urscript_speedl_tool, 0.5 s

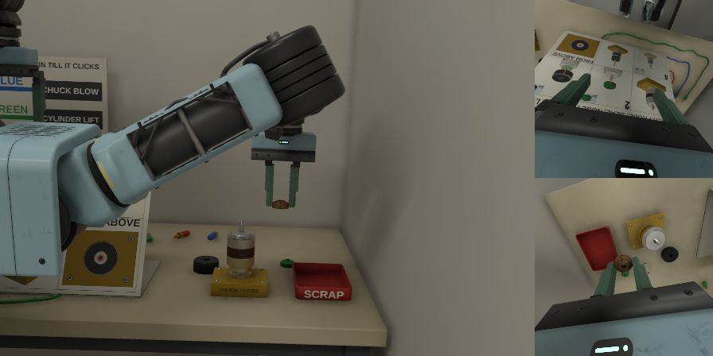R 32 221 977, -1 100 0, -100 -1 1, 29. L -444 93 944, 0 100 0, -100 0 0, 110. Base. Camera 1289, 1 18 98, 100 -4 0

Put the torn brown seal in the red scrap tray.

speedl(in_tool([-0.019, -0.144, 0.128, 0.00, 0.00, 0.00]), a=5) # right
rq_move(194) # right
speedl(in_tool([0.000, 0.000, 0.000, 0.00, 0.00, 0.00]), a=5) # left
rq_move(0) # left
set_base([0.000, 0.000, 0.000])
